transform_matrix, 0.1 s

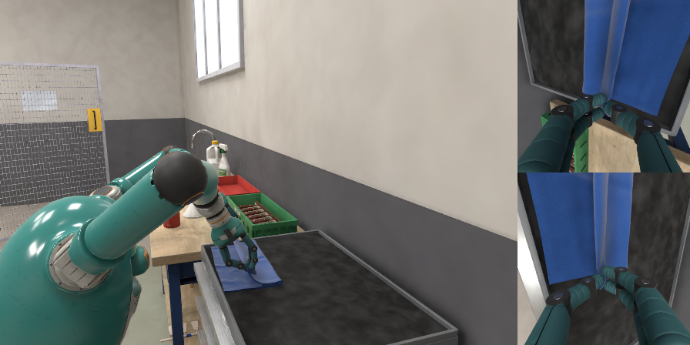R 446 -140 1027, 46 0 -89, 89 0 46, 0, tips 0 -8 145, 12 5 147, -12 6 147. L 464 142 1030, 48 2 -88, -88 -1 -48, 0, tips 0 8 146, 12 -5 147, -12 -5 147. Camera 203 -1064 1469, 28 94 -19, 96 -29 -2
right matrix: 0.003 0.886 0.464 0.446 1.000 -0.001 -0.004 -0.140 -0.003 0.464 -0.886 1.027; gripper: 0.000; thumb: 0.000 -0.008 0.145; index: 0.012 0.005 0.147; middle: -0.012 0.006 0.147
left matrix: 0.014 -0.876 0.482 0.464 -1.000 -0.007 0.017 0.142 -0.011 -0.482 -0.876 1.030; gripper: 0.000; thumb: 0.000 0.008 0.146; index: 0.012 -0.005 0.147; middle: -0.012 -0.005 0.147

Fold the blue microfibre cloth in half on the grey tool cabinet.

right matrix: 0.004 0.878 0.480 0.430 1.000 0.000 -0.009 -0.140 -0.008 0.480 -0.877 1.009; thumb: 0.000 0.016 0.132; index: 0.012 -0.014 0.137; middle: -0.012 -0.013 0.137
left matrix: 0.015 -0.870 0.494 0.448 -1.000 -0.006 0.020 0.143 -0.014 -0.494 -0.869 1.011; thumb: 0.000 -0.018 0.132; index: 0.012 0.013 0.137; middle: -0.012 0.014 0.137
